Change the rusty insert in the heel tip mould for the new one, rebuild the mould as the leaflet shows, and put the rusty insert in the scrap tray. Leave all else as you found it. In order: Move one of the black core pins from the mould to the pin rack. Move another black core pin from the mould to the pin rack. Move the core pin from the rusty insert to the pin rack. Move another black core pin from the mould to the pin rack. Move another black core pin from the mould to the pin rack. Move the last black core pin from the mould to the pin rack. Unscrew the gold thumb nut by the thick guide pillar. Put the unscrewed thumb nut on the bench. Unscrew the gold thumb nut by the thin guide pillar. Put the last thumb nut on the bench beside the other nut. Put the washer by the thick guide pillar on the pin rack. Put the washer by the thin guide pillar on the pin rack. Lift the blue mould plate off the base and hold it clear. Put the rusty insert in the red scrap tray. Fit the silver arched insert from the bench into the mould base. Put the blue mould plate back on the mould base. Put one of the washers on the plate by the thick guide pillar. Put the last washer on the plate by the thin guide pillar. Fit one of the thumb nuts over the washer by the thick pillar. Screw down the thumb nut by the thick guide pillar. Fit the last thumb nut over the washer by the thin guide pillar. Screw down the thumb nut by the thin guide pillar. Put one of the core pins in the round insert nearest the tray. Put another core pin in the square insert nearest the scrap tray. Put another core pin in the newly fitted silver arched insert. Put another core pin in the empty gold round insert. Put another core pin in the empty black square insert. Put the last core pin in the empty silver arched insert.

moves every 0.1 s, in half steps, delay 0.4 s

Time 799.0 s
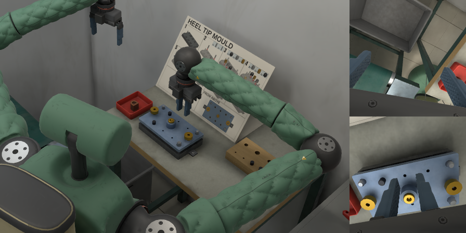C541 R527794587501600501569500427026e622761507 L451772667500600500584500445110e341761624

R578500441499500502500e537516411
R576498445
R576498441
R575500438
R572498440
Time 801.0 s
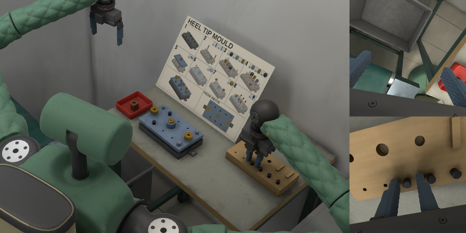C541 R581807545500600501569501427026e642773436 L451772667500600500584500445110e340761624

R498498499
hold
hold
hold
R499498497500500500473
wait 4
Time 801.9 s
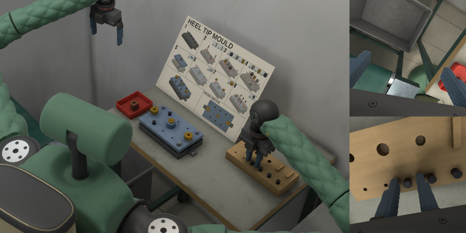C541 R581807546500600501569501427026e642773437 L451772667500600500584500445110e340761624

hold
R501492498
R501484498
R499472497
R500462496
R497448496
R488440501
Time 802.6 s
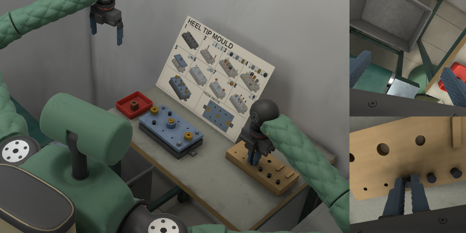C541 R581806546500600501569500427011e642773437 L451772667500600500584500445110e340761624

R462448516
R436464532e495478583
R418482541
R413492538
R413500533e487492595
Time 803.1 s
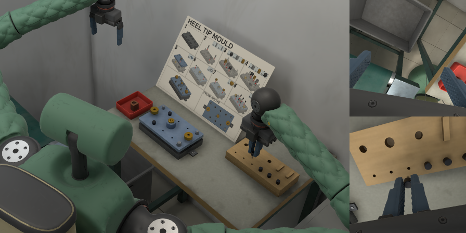C541 R578794547500600501569501427011e642768442 L451772667500600500584500445110e340761624

R412504531
R411502532
R409500536e471492602
R410494539
R409492536
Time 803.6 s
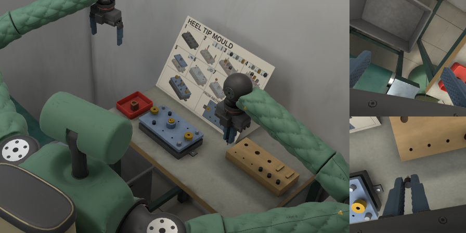C541 R555792557501600501568500427011e639764467 L451772667500600500584500445110e340759623

R411492532
R414496532e456488592
R413498533
R413498533
R422504529
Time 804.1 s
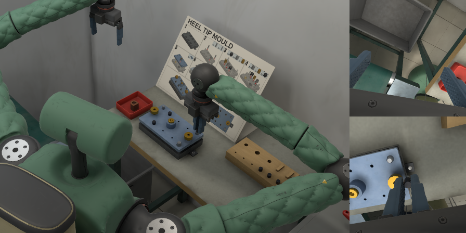C541 R531792568501600501568500427011e630760494 L451772667500600500584500445110e340760624

R436510523
R461520514
R481528506
R495524502e495514509
R498514499
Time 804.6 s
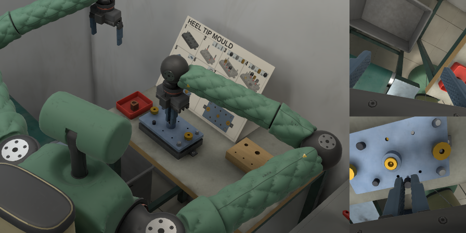C541 R509793577501600501569500427011e617757515 L451773667500600500584500445110e340760624

R501504498
R501500498501500498500
hold
hold
hold
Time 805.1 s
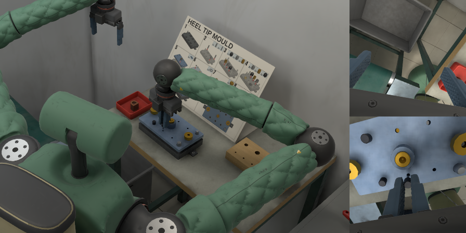C541 R507798578500600501569500427011e616759518 L451772667500600500584500445110e340760624

hold
R502498496
R503496495
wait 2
R499498497
hold
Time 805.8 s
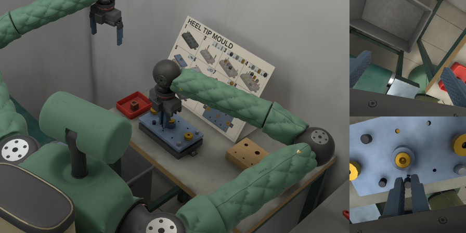C541 R507799578501600501569500427011e616759517 L451772667500600500584500445110e340760624

R499500497
R499502497
R497502496
hold
hold
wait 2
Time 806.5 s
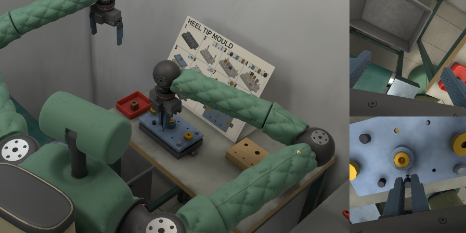C541 R507799578501600501569500427011e616759518 L451772667500600500584500445110e340760624

R501498498
hold
R501500498
R501502498
R499504497
R500506496
R500506496
R502506496
R500506496
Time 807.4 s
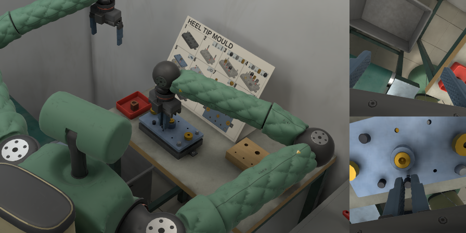C541 R507800578501600501569500427011e616760518 L451772667500600500584500445110e340760624

R499508497
R499508497
R500506496
hold
hold
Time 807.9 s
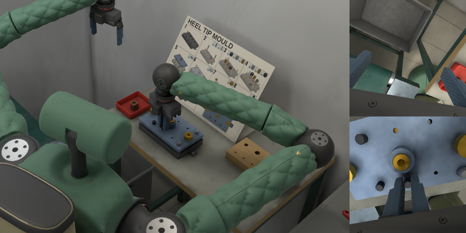C541 R507802578501600501569500427011e616761518 L451772667500600500584500445110e340760624

hold
R499498497500500500514
hold
hold
hold
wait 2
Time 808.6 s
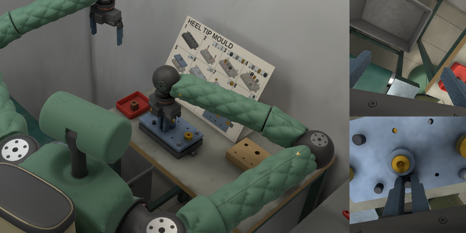C541 R507804578501600501569500427011e616762518 L451772667500600500584500445110e340760624

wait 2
R502490496 Le511512506
R502482496
R505466496
R513452493
R538458479
R564470468
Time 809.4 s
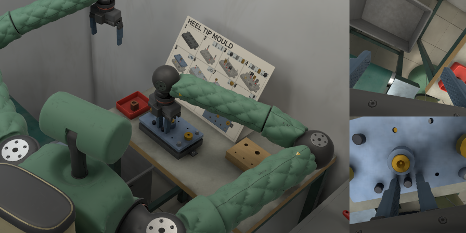C541 R507803578501600501569500427025e616762518 L451773667500600500584500445110e340761624

R580484458
R586496457e550516413
R586500457 Le507504504
R586498457
R585494459
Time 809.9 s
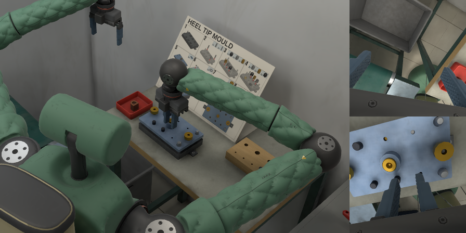C541 R514794574501600501569500427025e621759510 L451772667500600500584500445110e341761624

R585500459
R588498458499502502500
R587500455e528518404
R589500451500500500500
R589498451
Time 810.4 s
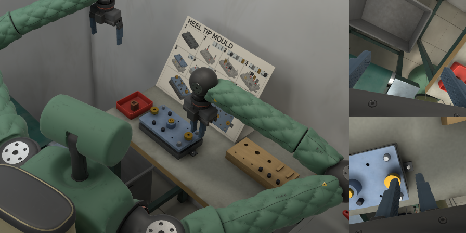C541 R539794562501600502569501427025e635764480 L451772667500600500584500445110e340761624

R589500454
R593498456e511512406
R592498458 Le511504506
R586502461e501510420
R572522465
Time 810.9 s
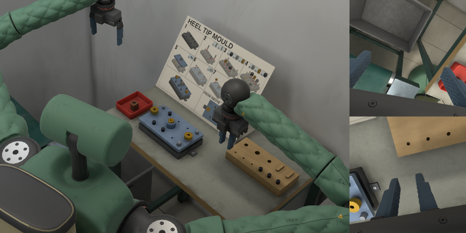C541 R562795550500600502568501427025e641768452 L451772667500600500584500445110e340761623

R558532471
R528550481
R508548493
R498534499
R498518499
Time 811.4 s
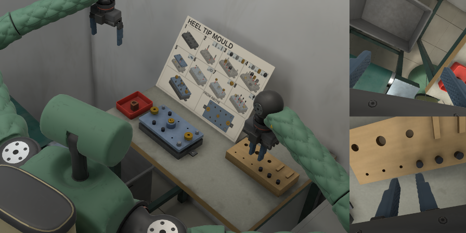C541 R584797541500600501568501427025e641772430 L451772667500600500584500445110e340761624

hold
hold
hold
hold
hold
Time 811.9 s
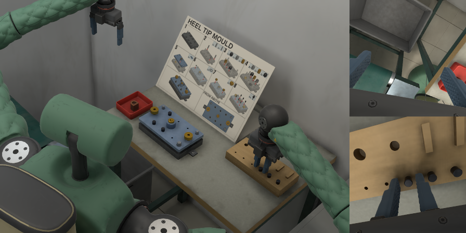C541 R587807539500600501568501427025e641775427 L451772667500600500584500445110e340761624

R497498501
hold
hold
hold
R503500495
R504502493
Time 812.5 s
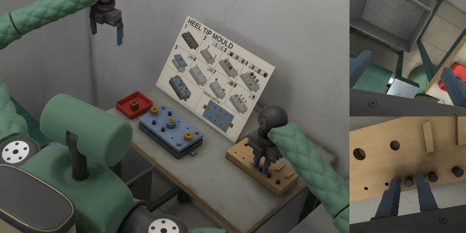C541 R586807539500600501568501427025e641775427 L451772667500600500584500445110e340761624

hold
hold
R500498500500500500474
hold
hold
hold
